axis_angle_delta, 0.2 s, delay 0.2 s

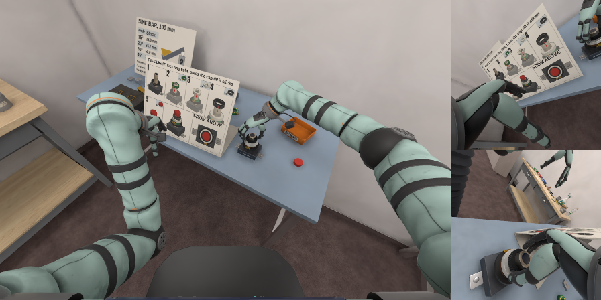R 549 -102 951, 0 0 -100, -3 100 0, 49, tips 13 8 105, 18 70 105, 4 70 105. L 432 194 1064, 0 0 -100, -100 0 0, 81, tips 13 10 103, 18 -89 104, 3 -90 105. Base. Head 0 50. Camera 92 0 1463, 61 0 -79, 0 -100 0

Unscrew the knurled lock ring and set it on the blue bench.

right position: 0.0 -0.1 -0.1; rotation: -0.01 0.01 -1.00 37.8; thumb: 0.0 0.0 0.0; index: 0.0 0.0 0.0; middle: 0.0 0.0 0.0
left position: 0.0 -0.1 0.0; rotation: 0.21 -0.98 0.01 0.1
base: 0.0 0.0 0.0
